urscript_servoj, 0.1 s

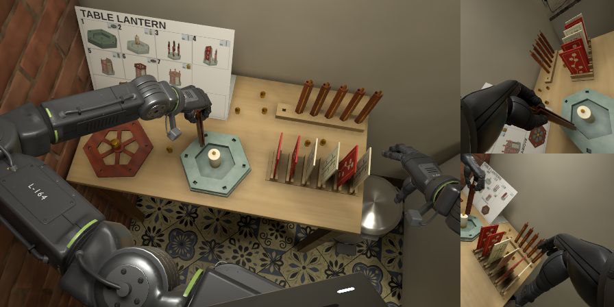R joints 112 53 -131 127 45 -30 71, 463 -111 309, 3 18 -98, 84 53 12, 81, tips 13 -10 103, 18 89 104, 3 90 105, -11 90 102, -24 88 86. L joints 97 83 -124 113 77 -29 3, 447 341 223, -2 1 -100, -86 50 2, 10, tips 13 -28 105, 20 -49 105, 5 -51 106, -8 -34 53, -18 -33 48. Torso joints 879. Base. Camera 117 97 1063, 31 15 -94, 42 -91 0
servoj([1.9567, 0.9259, -2.2795, 2.2171, 0.7794, -0.5231, 1.2334]) # right
rq_move(0) # right
set_thumb([0.013, -0.010, 0.103]) # right
set_index([0.018, 0.089, 0.104]) # right
set_middle([0.003, 0.090, 0.105]) # right
set_ring([-0.011, 0.090, 0.102]) # right
set_little([-0.024, 0.088, 0.086]) # right
servoj([1.6999, 1.4481, -2.1706, 1.9703, 1.3495, -0.5048, 0.0588]) # left
rq_move(224) # left
set_thumb([0.013, -0.028, 0.105]) # left
set_index([0.020, -0.049, 0.105]) # left
set_middle([0.005, -0.051, 0.106]) # left
set_ring([-0.008, -0.034, 0.053]) # left
set_little([-0.018, -0.033, 0.048]) # left
set_torso([0.879])
set_base([0.000, 0.000, 0.0000])

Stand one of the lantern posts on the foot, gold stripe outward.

servoj([1.9565, 0.9245, -2.2797, 2.2154, 0.7801, -0.5232, 1.2331]) # right
set_middle([0.003, 0.089, 0.105]) # right
servoj([1.6968, 1.5760, -2.1688, 1.9115, 1.8656, -0.5759, -0.7346]) # left
rq_move(255) # left
set_thumb([0.014, -0.032, 0.104]) # left
set_index([0.020, -0.047, 0.105]) # left
set_middle([0.005, -0.049, 0.105]) # left
set_base([0.000, 0.000, -0.0004])
